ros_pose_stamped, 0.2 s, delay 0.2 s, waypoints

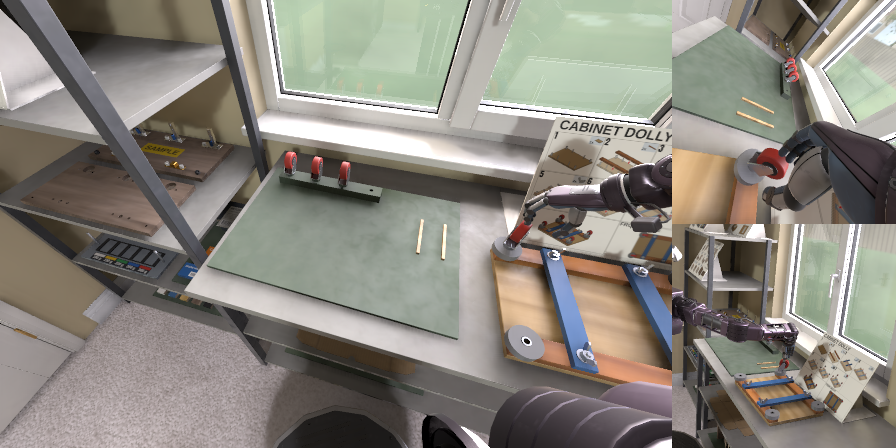R 365 -531 136, 0 0 -100, 86 51 0, 40, tips 13 13 104, 18 66 105, 3 66 105, -10 66 102, -23 68 91. Base. Head -15 49. Camera 125 -24 562, 63 -17 -75, -26 -97 0
pose: {position: {x: 0.3654, y: -0.5311, z: 0.1355}, orientation: {x: -0.493, y: -0.870, z: 0.001, w: 0.000}}
gripper: {position: 0.0402}
thumb: {thumb_x: 0.0129, thumb_y: 0.0131, thumb_z: 0.1044}
index: {index_x: 0.0176, index_y: 0.0658, index_z: 0.1051}
middle: {middle_x: 0.0033, middle_y: 0.0660, middle_z: 0.1054}
ring: {ring_x: -0.0103, ring_y: 0.0663, ring_z: 0.1025}
little: {little_x: -0.0230, little_y: 0.0677, little_z: 0.0913}
base: {forward: 0.0000, left: 0.0000, turn_left: 0.000}
head: {pan: -0.261, tilt: 0.854}

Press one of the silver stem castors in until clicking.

pose: {position: {x: 0.3661, y: -0.5316, z: 0.1323}, orientation: {x: -0.493, y: -0.870, z: 0.001, w: 0.000}}
gripper: {position: 0.0401}
thumb: {thumb_x: 0.0128, thumb_y: 0.0132, thumb_z: 0.1044}
index: {index_x: 0.0176, index_y: 0.0657, index_z: 0.1051}
middle: {middle_x: 0.0033, middle_y: 0.0664, middle_z: 0.1056}
ring: {ring_x: -0.0103, ring_y: 0.0667, ring_z: 0.1025}
little: {little_x: -0.0237, little_y: 0.0672, little_z: 0.0919}
base: {forward: -0.0001, left: -0.0001, turn_left: 0.000}
head: {pan: -0.259, tilt: 0.854}
